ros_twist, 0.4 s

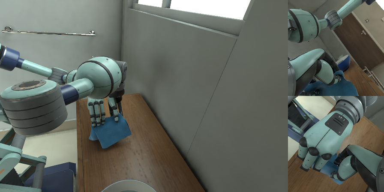R 583 -155 114, 0 -67 -74, 0 74 -67, 10, tips 15 32 126, 21 58 126, 4 56 125, -13 50 121. L 498 -160 114, 0 -66 -75, 1 75 -66, 10, tips 14 -33 125, 21 -58 126, 4 -58 125, -13 -53 122. Camera 473 -627 548, 37 76 -53, 92 -37 11

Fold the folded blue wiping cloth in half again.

right_twist: {linear: {x: 0.000, y: 0.009, z: -0.014}, angular: {x: 0.14, y: 0.00, z: 0.00}}
right_gripper: {position: 0.000}
right_thumb: {thumb_x: 0.000, thumb_y: 0.000, thumb_z: 0.000}
right_index: {index_x: 0.000, index_y: 0.000, index_z: 0.000}
right_middle: {middle_x: 0.000, middle_y: 0.000, middle_z: 0.000}
right_ring: {ring_x: 0.000, ring_y: 0.000, ring_z: 0.000}
left_twist: {linear: {x: 0.000, y: 0.009, z: -0.007}, angular: {x: 0.15, y: 0.01, z: 0.00}}
left_gripper: {position: 0.007}
left_thumb: {thumb_x: 0.000, thumb_y: 0.000, thumb_z: 0.000}
left_index: {index_x: 0.000, index_y: 0.000, index_z: 0.000}
left_middle: {middle_x: 0.000, middle_y: 0.000, middle_z: 0.000}
left_ring: {ring_x: 0.000, ring_y: 0.000, ring_z: 0.000}
